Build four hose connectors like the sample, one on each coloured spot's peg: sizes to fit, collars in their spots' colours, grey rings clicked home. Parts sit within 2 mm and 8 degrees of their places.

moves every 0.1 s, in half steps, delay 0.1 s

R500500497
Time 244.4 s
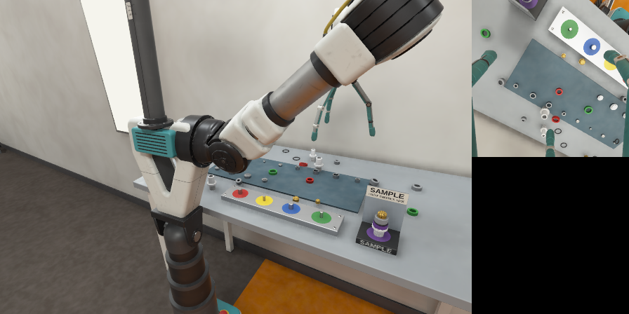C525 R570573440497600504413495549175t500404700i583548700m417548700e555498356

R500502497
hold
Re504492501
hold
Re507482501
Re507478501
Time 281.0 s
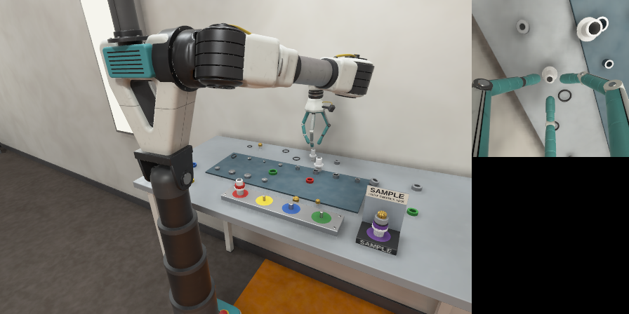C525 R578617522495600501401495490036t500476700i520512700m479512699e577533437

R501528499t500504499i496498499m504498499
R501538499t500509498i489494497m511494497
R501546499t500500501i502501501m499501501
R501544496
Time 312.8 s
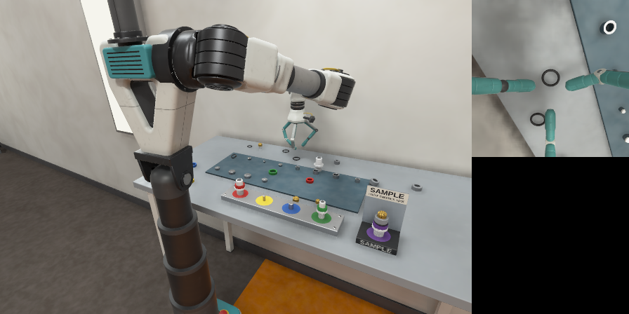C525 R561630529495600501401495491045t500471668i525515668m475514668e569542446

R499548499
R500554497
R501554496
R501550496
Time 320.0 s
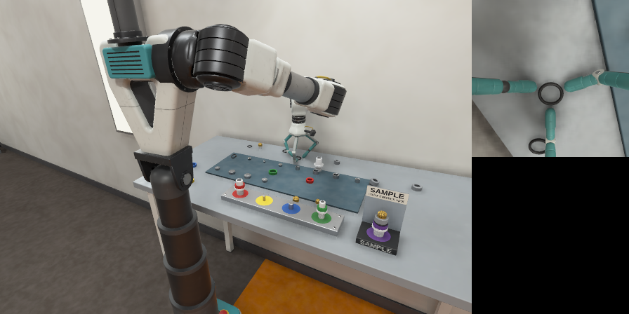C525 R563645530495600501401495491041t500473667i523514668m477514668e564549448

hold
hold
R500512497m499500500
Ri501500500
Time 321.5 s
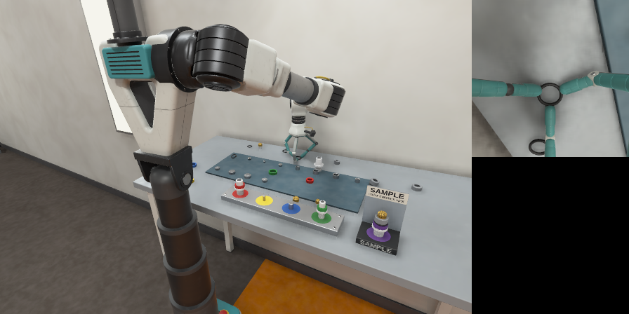C525 R563646530495600501401496491028t500481663i518510665m482510665e563549448

Ri495497498
Rt500501501m504498499
Ri497498499m503499499
R500508497t500501500i499499500m501500500
R500504497t500499500i500501500m499500500
R500500497t500498500i501501500m499501500
R500496497t500497500i502501500m498501500
R501496496
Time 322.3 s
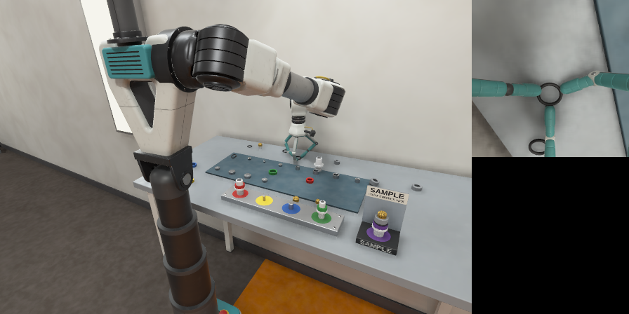C525 R563646530495600501401495491030t500480663i519511666m481510666e563549449

R501496496
Rt500499502i501501501m498501501
Rt500498503i501501501
Rt500498503m498501501
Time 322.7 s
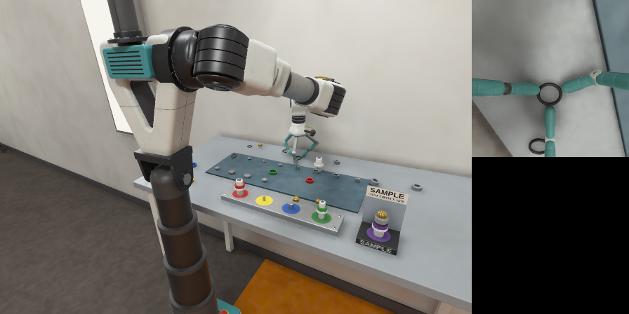C525 R563645530495600501401495491035t500477665i521512666m479511666e564549448

Rt500498502i501501501m499501501
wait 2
Rt500504500i496498500m504498500
hold
Rt500505500i496498500m504498500
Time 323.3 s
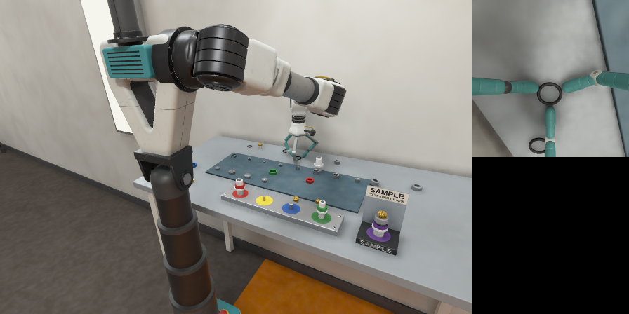C525 R563645530495600501401495491034t500477667i520512667m480511667e564549448

Rt500500501i499500500m501500500
Rt500499500i499499499
Rt500500499
hold
Ri499500500
Rm501499499
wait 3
R500496497
R500492497
R500486497m501500500
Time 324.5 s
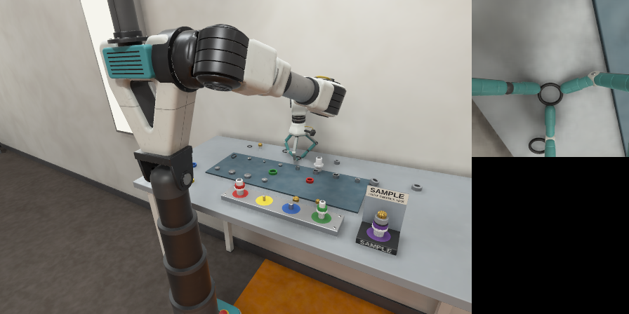C525 R563645530495600501401495491031t500478667i519511667m481511667e564549448

R500484497
hold
Rt500501501i498499500m502499500
Rt500504501i496497500m504498500
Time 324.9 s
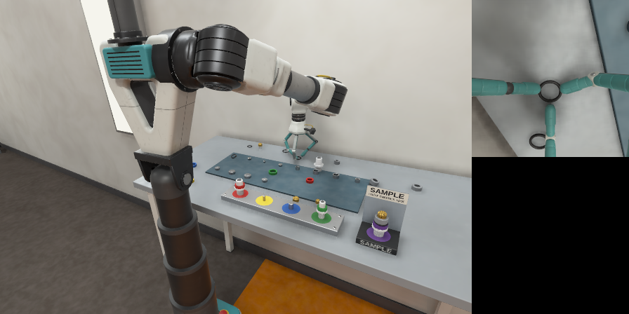C525 R563643530495600501401495491030t500479667i518511667m482511667e565548448

Ri496497500
Rt500505500i496497500m504498500
Rt500505500i496498500m504498500
Rt500505500i496498500m504498500
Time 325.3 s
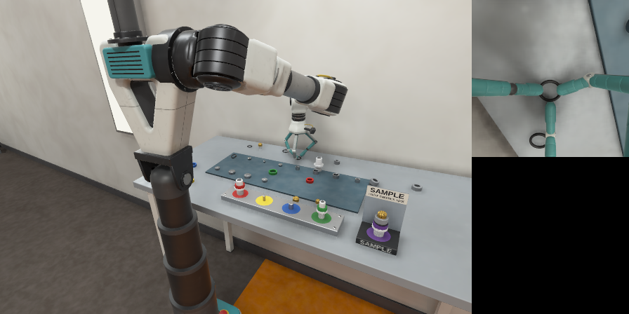C525 R563643530495600501401495491020t500483667i514508667m486508667e565548448

Rt500505500i496498500m504498500
Rt500505500i496498500m504497500
Rt500505500i496498500m504497500
Rt500505500i496498500m504497500
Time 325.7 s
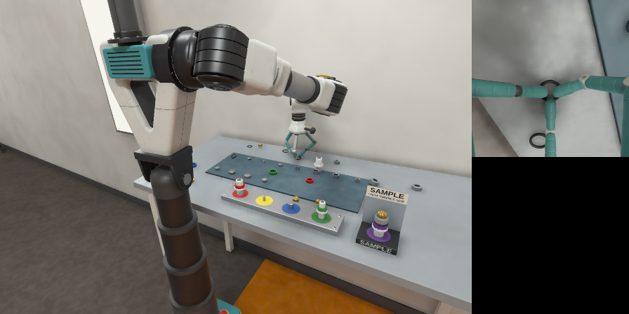C525 R563643530495600501401495491008t500490667i509505667m491506667e565548448

Rt500498500i502501500m498501500
R500492497t500490500i508504500m492504500
R500484497t500485500i512507500m488507500
R500468497
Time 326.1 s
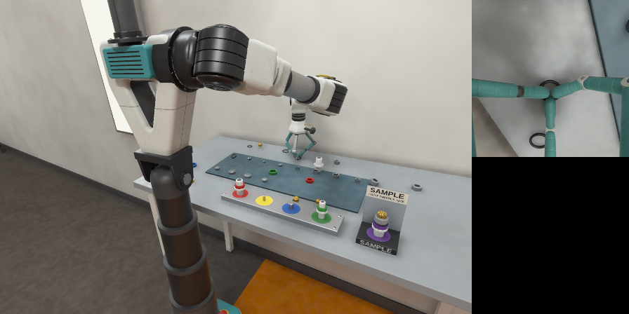C525 R563643530495600501401495491009t500489668i509505667m490505667e565548448

R500454497
R500446497
R500444497
R500452500
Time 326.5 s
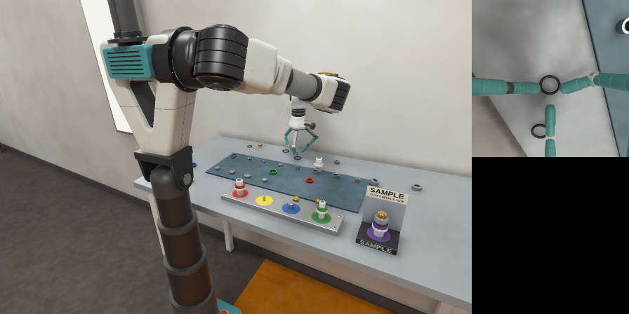C525 R563637530495600501401495491030t500478668i518511668m481511667e567545447

R501464499
R501478499
hold
hold
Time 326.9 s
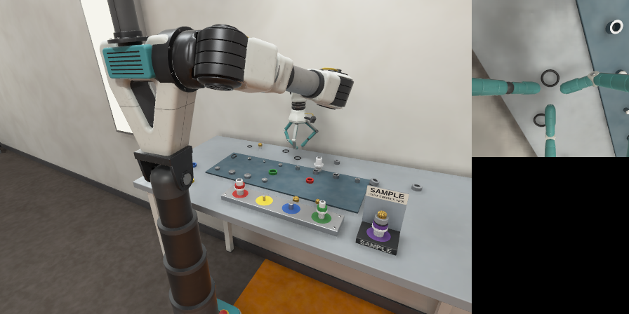C525 R562630531495600501401495491030t500478668i518511668m481511667e568542447

hold
hold
Rt500499502i501501502m499501502
Rt500486515i512507515m488507515
Rt500460529i534519529m466520529
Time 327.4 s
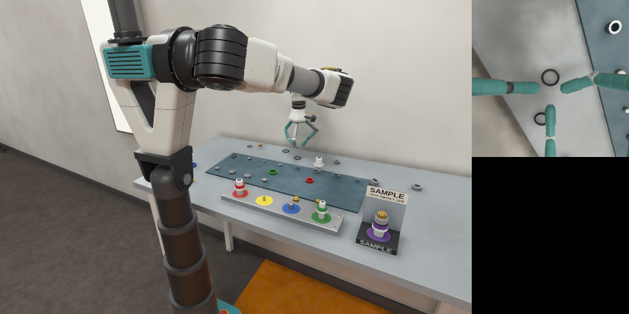C525 R563630531495600501401495491033t500477670i519512669m480511669e568542447

Rt500444527i552529527m449530528
Rt500447514i543525515m457525515
Rt500470502
Rt500487499i512507499m488507499
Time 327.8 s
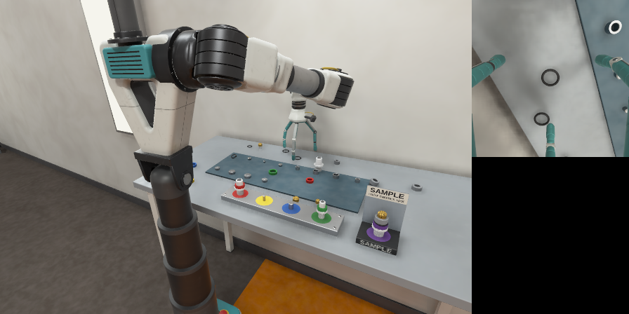C525 R563630531495600501401495491163t500410701i575543701m425544701e568542447

hold
Rm496502499
Rt500505500i496498500m504497500
Rt500511500i490494500m510494500
Rt500511500i490494500m510494500
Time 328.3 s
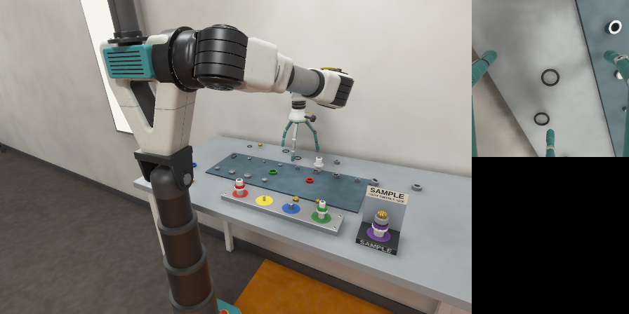C525 R563630531495600501401495491175t500405700i582547700m418547700e568542447

Rt500511500i491495500m509495500
Rt500511500i490495500m510494500
Rt500511500i490495500m510494500
Rt500511500i491494500m510495500
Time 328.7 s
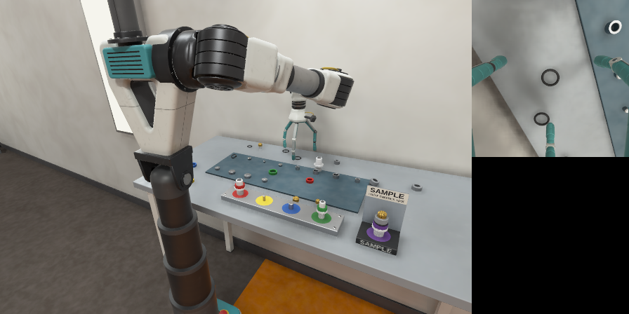C525 R563630531495600501401495491144t500422700i568539700m432539700e568542447

Rt500511500i491494500m510495500
Rt500511500i490494500m510494500
Rt500511500i490495500m510494500
Rt500511500i490494500m510494500
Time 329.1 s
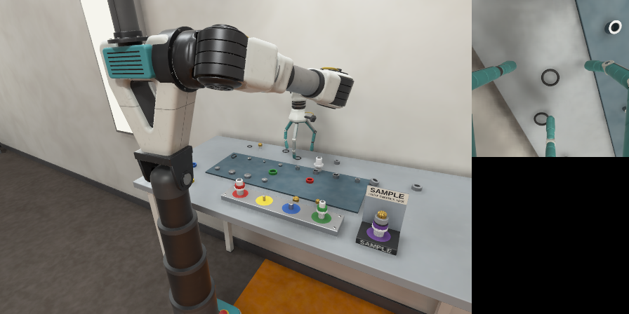C525 R563630531495600501401495491114t500437700i555532700m446532700e568542447

Rt500511500i490494500m510494500
Rt500511500i490494500m510494500
Rt500512500i490494500m510494500
Rt500512500i490494500m510494500
